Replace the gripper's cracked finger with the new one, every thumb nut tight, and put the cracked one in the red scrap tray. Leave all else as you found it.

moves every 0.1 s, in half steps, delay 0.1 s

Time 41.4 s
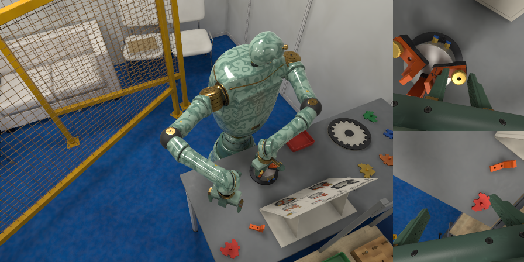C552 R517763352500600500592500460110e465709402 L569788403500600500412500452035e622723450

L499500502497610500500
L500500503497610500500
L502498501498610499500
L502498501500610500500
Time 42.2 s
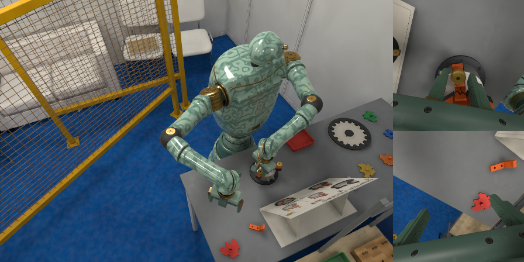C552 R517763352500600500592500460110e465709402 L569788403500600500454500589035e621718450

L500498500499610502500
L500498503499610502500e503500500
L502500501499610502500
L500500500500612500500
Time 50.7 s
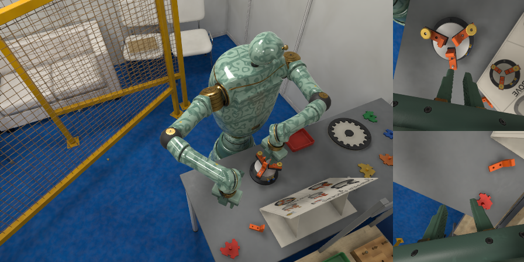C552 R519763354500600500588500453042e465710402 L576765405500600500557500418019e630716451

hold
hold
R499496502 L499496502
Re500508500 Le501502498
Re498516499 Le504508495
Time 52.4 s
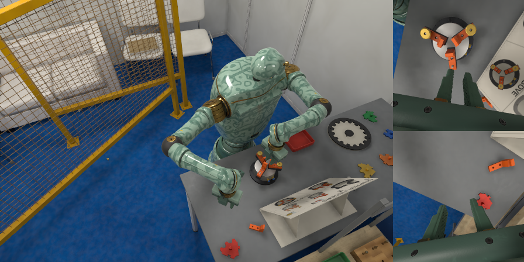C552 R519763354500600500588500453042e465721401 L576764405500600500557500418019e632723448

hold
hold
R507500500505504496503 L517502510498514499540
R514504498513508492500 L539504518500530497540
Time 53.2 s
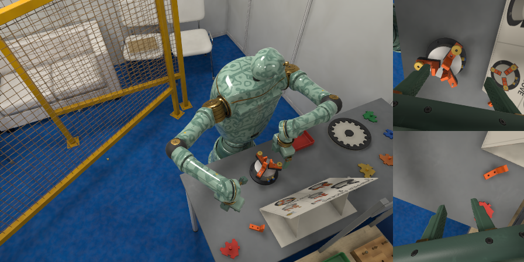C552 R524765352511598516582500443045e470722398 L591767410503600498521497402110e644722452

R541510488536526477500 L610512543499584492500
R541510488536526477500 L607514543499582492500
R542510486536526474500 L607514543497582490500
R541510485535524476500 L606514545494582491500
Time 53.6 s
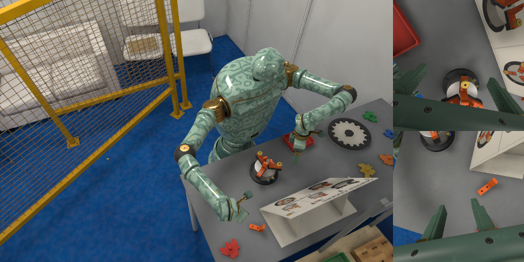C552 R533767349532587538571504430045e478725392 L613770420505600494463496407110e664720464

R541508485536524477500 L602516547490584493500
R543506485536526477500 L595522549486584495500
R542506483535526476500 L586526552480582498500
R540506482536526474500 L574530554473580500500
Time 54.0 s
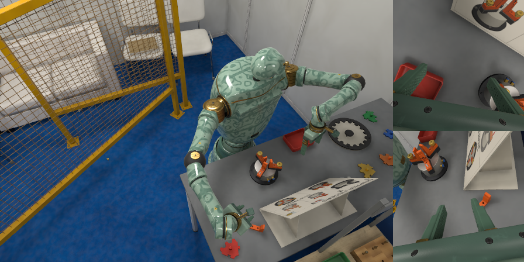C552 R542769346553568550559513420045e488731388 L633774429502598482417492445110e682721484

R540506482538526475500 L560534556466578503500
R542506483536526477500 L549538558461576506500
R542506483536526477500 L536542563456574513500
R542504483535524476500e573550498 L523542564455570517500
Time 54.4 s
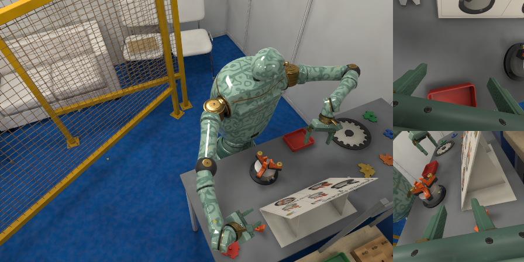C552 R550771342573543553547526415045e499739385 L645782441483590461402482502110e694732517

R541504485532524476500e554546500 L515538561455564517500
R537504487530522480500e526538504 L514536555457558518500
R529508494529518484500e481532506 L511532553460554518500
R529508501526516484500e441532509 L511532553461550519500
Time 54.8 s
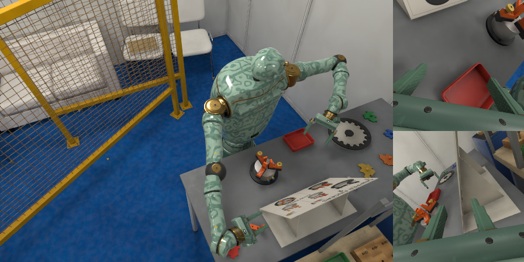C552 R558772340586518547538539416045e510748385 L648790454452572450416479550110e690739548

R529502504523516485500e429532513 L511530553463550517500
R525498506519514487500 L510532557461552519500
R520498507514512491500 L511532560459556519500
R512500504509508494500 L509526549464546516500
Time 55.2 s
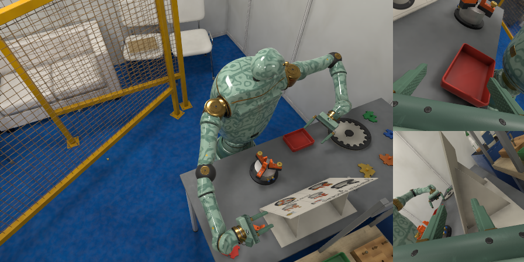C552 R564773341591502540534549420045e499755387 L650796465427551455442489581110e687740556

L506518536472534512500
L502510521485520507500
hold
hold
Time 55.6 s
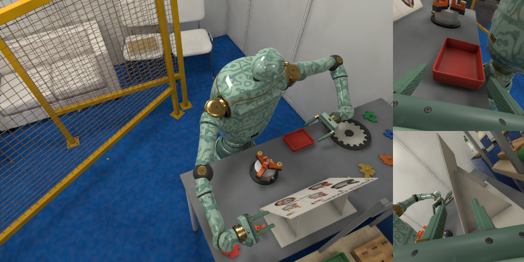C552 R565773341593500538533550420045e496757388 L652800472415539464460500592110e688742553

L497498500
hold
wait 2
R497498500
hold
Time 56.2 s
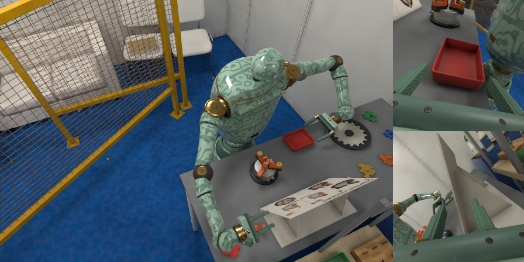C552 R565773341592500538533550420045e496757388 L652800472415539464461500592110e688743552

hold
hold
R510496510500500500490
R519496519
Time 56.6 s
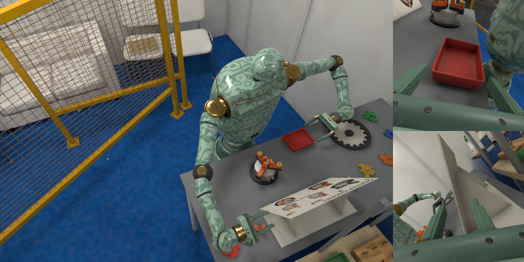C552 R565773341593500538533550420042e496757388 L652800472415539464461500592110e688742552

R526496522
R529496518
R531498515
R529498514
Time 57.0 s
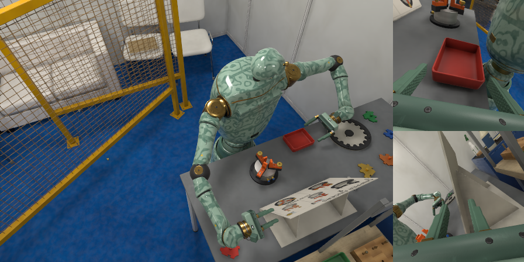C552 R571772345592500538533550420035e492757389 L652800472415539464461500592110e688742552

R528498513
R528498513
R528500513
R523500512
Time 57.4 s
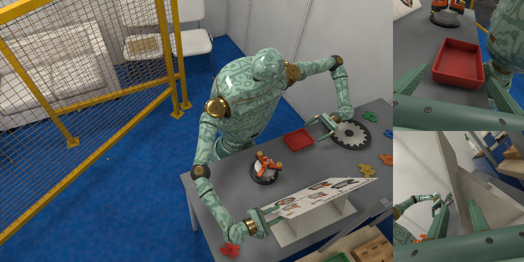C552 R577772347592500538533550420035e493758389 L652800472415539464461500592110e688743552

R514498508
hold
hold
R499500502500500500465
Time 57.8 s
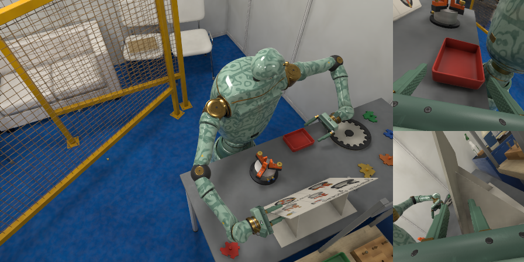C552 R580772348593500538533550420035e493759389 L652800472415539464461500592110e688743552

hold
hold
hold
hold
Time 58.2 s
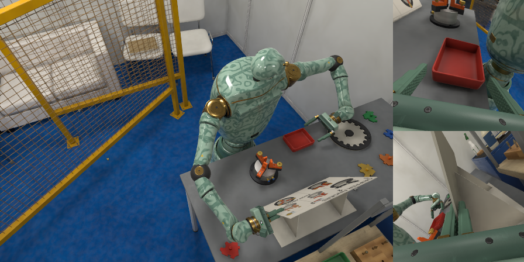C552 R580772348593500538533550420003e493759389 L652800472415539464461500592110e688743552

hold
R492494511500502500500 L499508502
R484492523500506500500 L498518503
R475490534501510498500 L496522505
R473490540501512498500 L496520505
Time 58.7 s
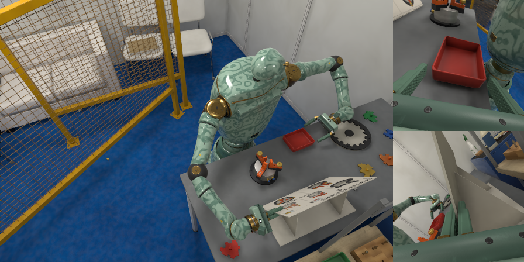C552 R578772350594501535530550419003e488759391 L651802472415539464461500592110e688743552

R474494543501512498500 L498512503
R477498542501510498500
R480502538502508497500
R483504530501506498521
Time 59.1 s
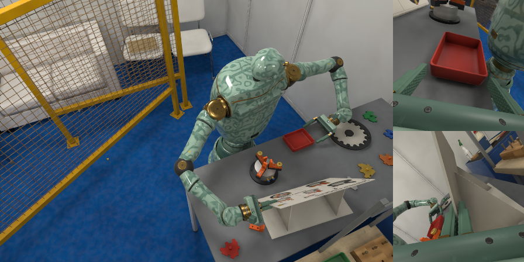C552 R574771358597501525521550416003e473758397 L651804472415539464461500592110e689744551

R490504517
hold
hold
R500498500
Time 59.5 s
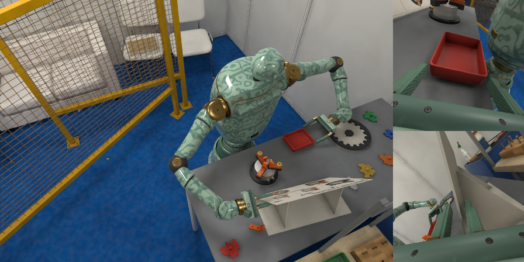C552 R571772362598501522519550415024e468757400 L651804472415539464461500592110e689744551

R500492500499496504500
R501484496499494509500
R502476487497492515500
R503470482495488521500
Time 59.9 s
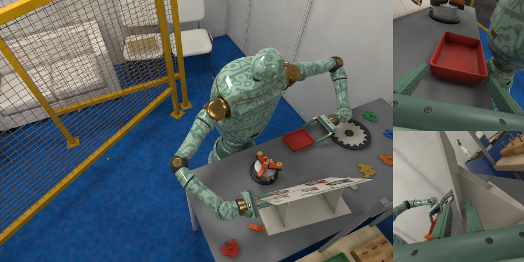C552 R571771361597503524519550416024e469756400 L651804472415539464461500592110e689744551

R504464481492484524500
R506464482493484527500
R507466483492484529500
R509466484493482530500e553452467
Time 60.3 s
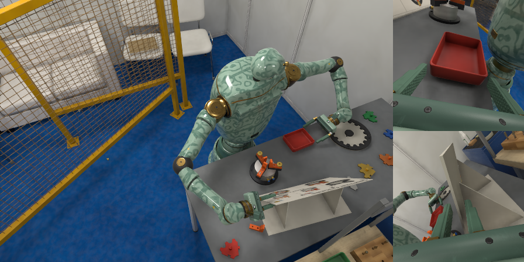C552 R572764357592520533520550416024e475750394 L651804472415539464461500592110e689744551

R511468485493482530500
R512470487492484529500
R511476488493486527500
R508478489495486524500
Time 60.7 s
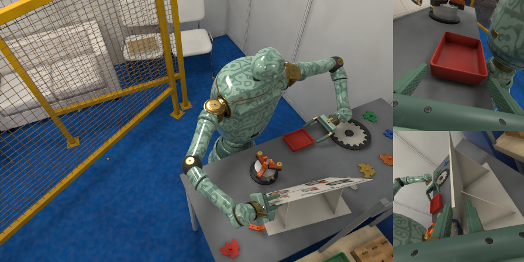C552 R574758354581540543520550416024e486741388 L651805472415539464461500592110e689744551

R505484494495490516500
R505488496496494512500
hold
hold
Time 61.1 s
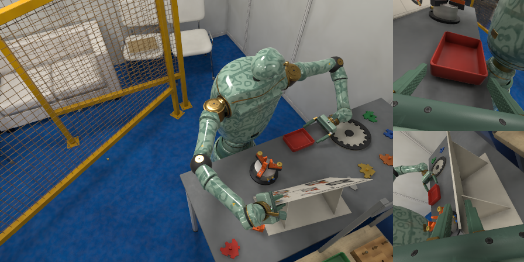C552 R576754352572551547519550416024e495734386 L651805472415539464461500592110e689744551

hold
R497498500500500500476
hold
hold
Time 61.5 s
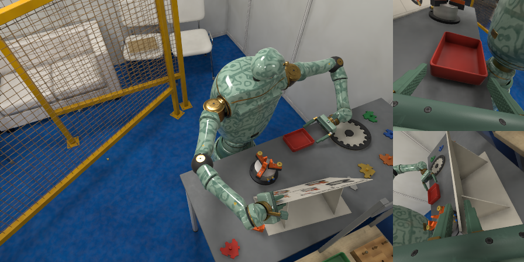C552 R576754352571552547519550416006e495734386 L651804472415539464461500592110e689744551

hold
hold
hold
L492494514500500500460
L484488528499500502460
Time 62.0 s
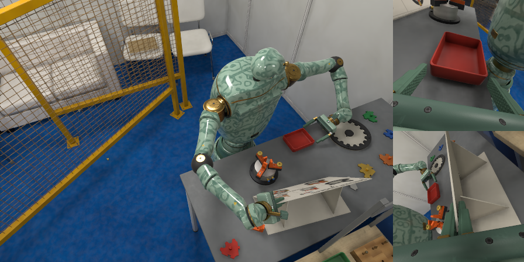C552 R576754352571552547519550415003e495734386 L651804472415539464461500592110e689744551

L479484536499500502460
L477484538499500502460
L477484538499502502460
L478486534
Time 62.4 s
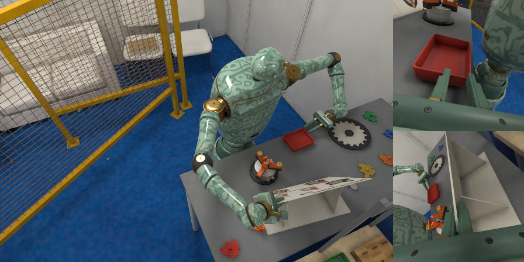C552 R576754352571553547519550415003e495734386 L647801480415538463461500592018e686741557

L476496520
L474504506
L471510496
L471514492
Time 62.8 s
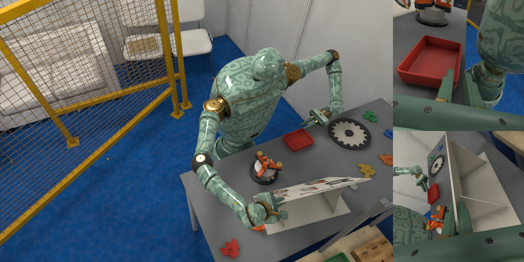C552 R576754352571553547519550415003e495734386 L641801483415538464461500592018e684739561

L474518491
R502498501 L477520491
L479524492
L480526493504500498482
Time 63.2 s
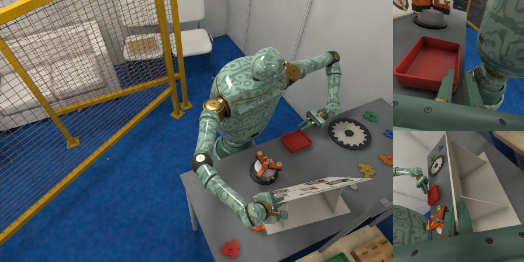C552 R576754352571553547519550415003e496734386 L637801481414536464461501592018e685740559

L485526497
hold
hold
hold
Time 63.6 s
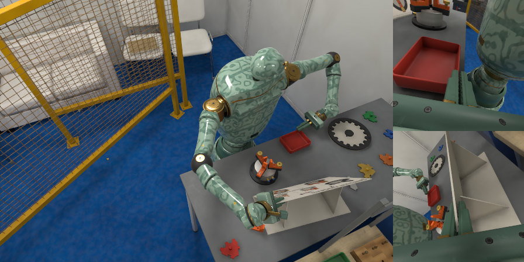C552 R576754352571552547519550415003e496734386 L635802480414535464461500592003e686741558

hold
L500514500502500494513
L500506500
L501504498
L501502498
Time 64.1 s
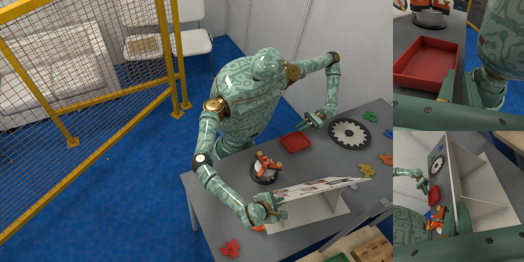C552 R576754352571552547519550415003e495734386 L634802480414536463461501592016e686741558

L501496498
L500492497
L489494495
L479500492500498500500
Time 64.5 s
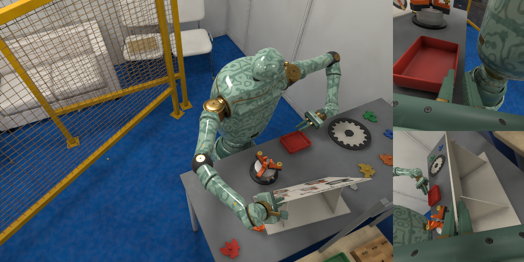C552 R576754352571553547519550415003e495734386 L634801480415538464461500592016e685740559

L474504491
L477506491
L485510494500498500500
L492512497
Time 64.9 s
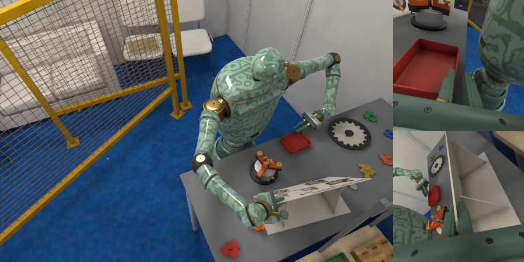C552 R576754352571553547519550415003e495734386 L630802478415538463460500592016e686742557

L497512500
L499512502
hold
hold
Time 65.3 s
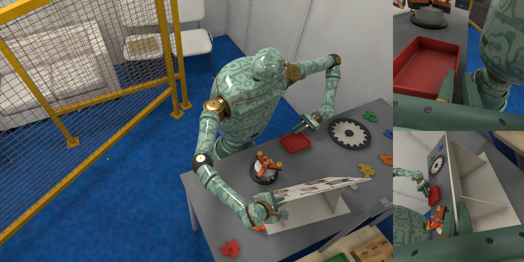C552 R576754352571553547519550415003e495734386 L629804477415537463460500591016e687743556

L500504500502500501484
hold
hold
L502504501500500500500
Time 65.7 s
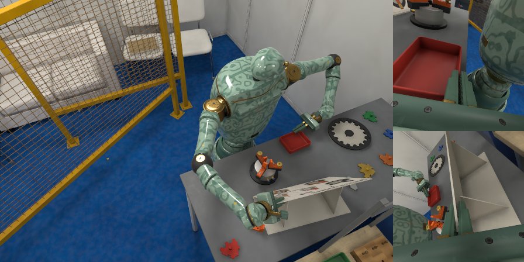C552 R576754352571553547519550415003e495734386 L629804477415538463460500592003e687743555

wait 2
R500488500 L502494501
R500476500 L502482501
R500466503 L500470500
R500464503 L499466502
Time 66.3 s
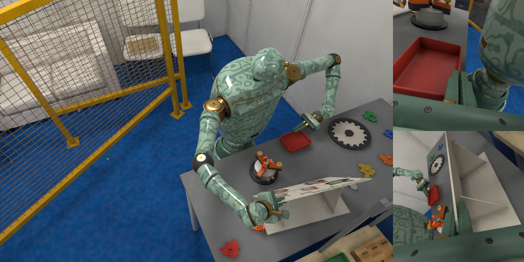C552 R576751352570554547518550415003e496732386 L629802477415538463460500592003e687742556

R499466502502500494500 L498468503
R500472500 L499474502
R499482502 L500484500
R499492502 L500494500
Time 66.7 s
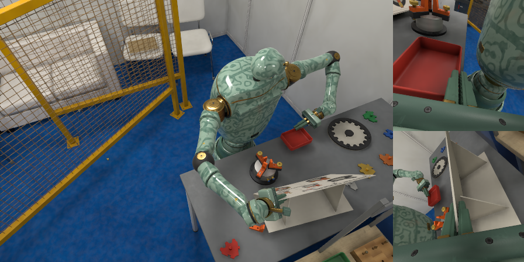C552 R576745352571553547519550415003e497730386 L629796478415538463460500592003e685740559

hold
R500498500504500495500
hold
hold
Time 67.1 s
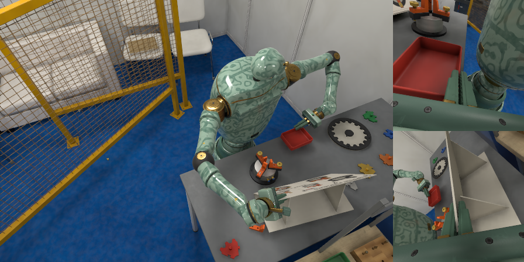C552 R576745352571552547519550416003e497730386 L629796477415538463460500592003e685740559

R499480502 L501484498
R499460502 L503466492
R499434502501500496500 L505446486
R499418502 L507430480
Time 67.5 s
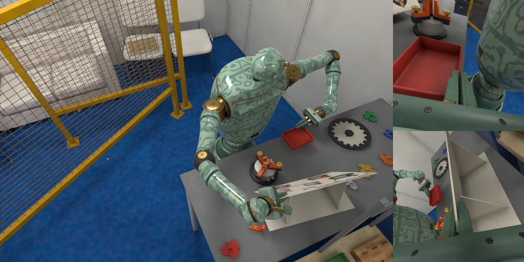C552 R576740352571552547519550416003e498728386 L630791476415538463460500592003e685739560

R500404503 L509416477500500500500
R499398504 L510410475
R494400518 L509414477
R486410537 L507424480
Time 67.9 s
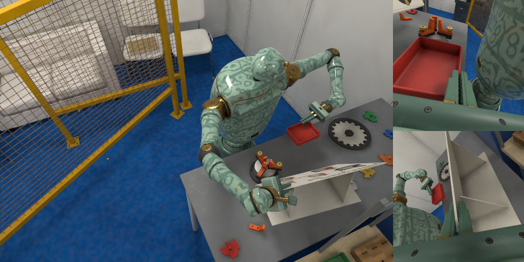C552 R575721353571552547519550416003e503718387 L632774471415538463460500592003e684737561

R476442557 L503442485
R469476566 L503460490
R471496560502498497500 L502478494
R480498545
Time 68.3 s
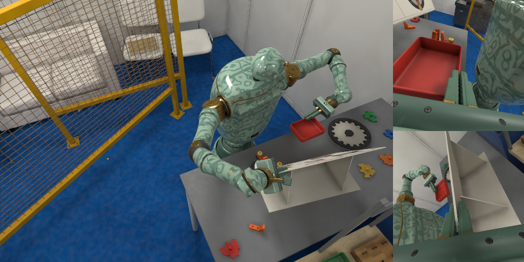C552 R571711364572552546519550415003e493716389 L633764468415538463460500592003e685736560

R492498524
hold
hold
hold
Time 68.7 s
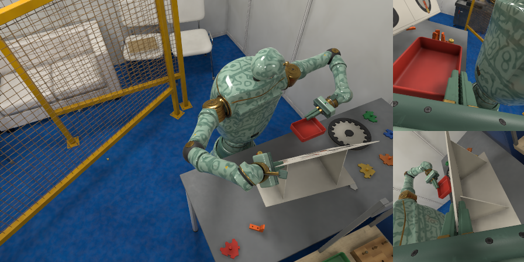C552 R569711368571552547520550416003e488718390 L633763468415537463460500592003e685736559

L499498502
B499500497
B497500491
B495499484
R496496502 B493499478
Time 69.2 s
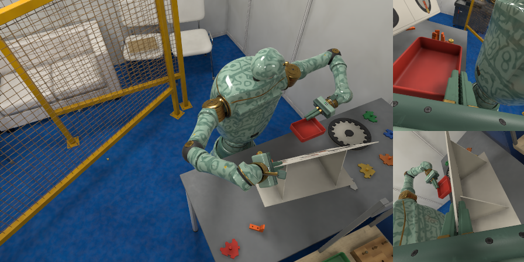C552 R568712369572552546519550415003e486718391 L632763468415537464461500592003e685736559

B491499471
B489500464
B487500458
B485499453
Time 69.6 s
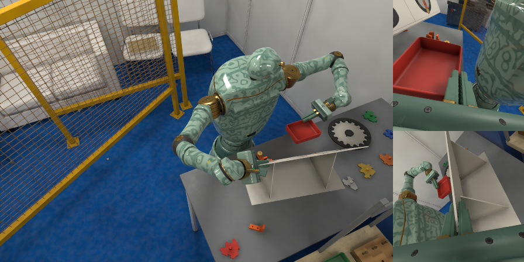C552 R554712371575552541512550414003e475718400 L626763464412537471468500595003e687736551

B483499448
B482499442
B480499436
B478499432
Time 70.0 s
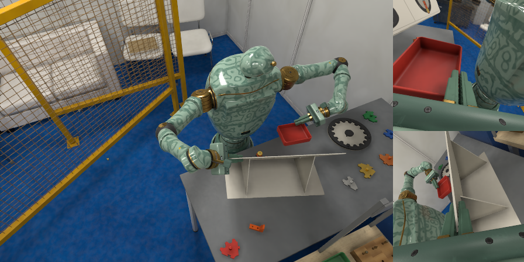C552 R530712378580552529499550413003e456718419 L615763460409538484483500599003e688736536

B477500428
B476500424
B475500420
B474499418
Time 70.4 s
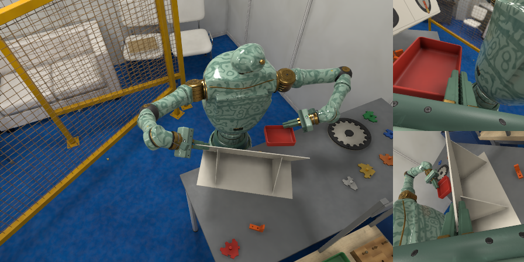C552 R498712394585552512481550415003e434718449 L599763456407537503504500600003e685736516

B473499415
B473500414
B472500411
B472500411
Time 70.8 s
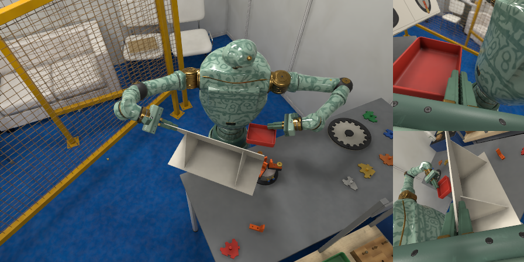C552 R466712420585552491461550422003e417718489 L579763457411538526527500596003e678736494

B472499411
B472500411
B472500412
R503496502500500497500 B472500413
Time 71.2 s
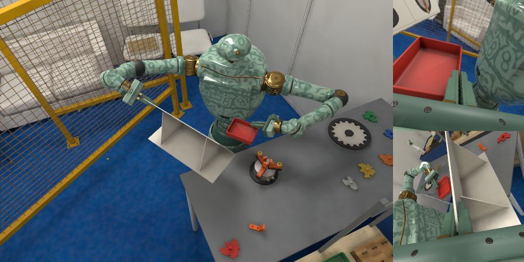C552 R440712456580552470443550435003e411718535 L558763462420538548551500586003e663736473

B473499415
B474499417
B475500420
B476500423
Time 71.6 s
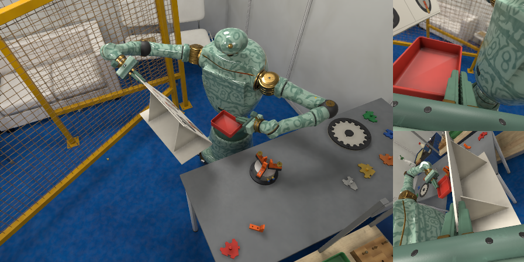C552 R425712495570552451428550451003e416717579 L541763472435538566571500571003e645736456

B477499426
B478499430
B479499435
B481500439
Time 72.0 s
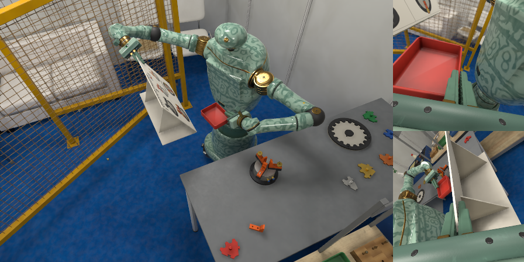C552 R420712531558552437420550468003e429717615 L528763484450538578584500554003e627736446

B483500445
B484499450
B486499456
B488499463
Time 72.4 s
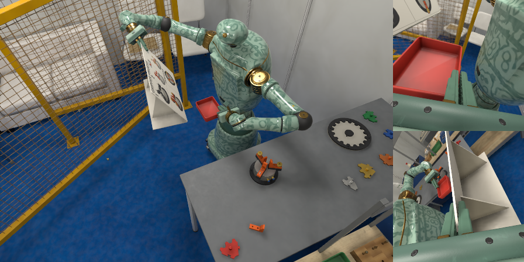C552 R421712559547552429415550481003e444717640 L521763494464537585592500539003e611736442

R501496498 B490499469
B492500475
B495500482
B497500489
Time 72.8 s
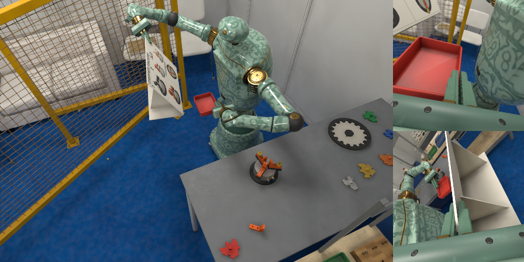C552 R424712575540552425414550489003e454717654 L517763502472538588595500531003e602736440

hold
hold
hold
R502516501497504498500 L493514507499498502500
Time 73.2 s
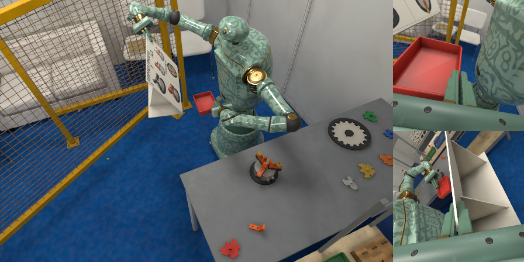C552 R425712578538552424414550491003e456717656 L516763503474538589596500529003e600736440

R502540504496510499500 L484532515496498502500
R504568505497516500500 L471554526496498502500
R507588507498518499500 L461570533495496504500
R509602509500520497500 L455584539492494504500
